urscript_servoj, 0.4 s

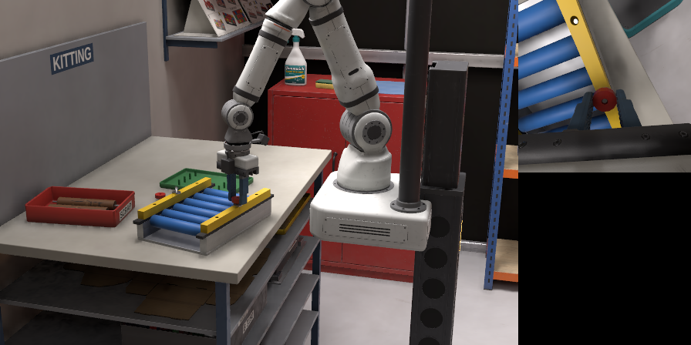R joints -31 17 137 0 26 150, 361 181 101, 1 0 -100, -88 48 0, 31. Torso joints 548. Base. Camera -233 2004 780, 27 -91 -30, -96 -28 0
servoj([-0.5425, 0.2981, 2.3882, 0.0001, 0.4490, 2.6094])
rq_move(184)
set_torso([0.548])
set_base([0.000, 0.000, 0.0000])

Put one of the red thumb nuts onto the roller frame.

servoj([-0.5440, 0.2977, 2.3889, -0.0033, 0.4492, 2.6173])
rq_move(161)
set_base([0.000, 0.000, -0.0002])
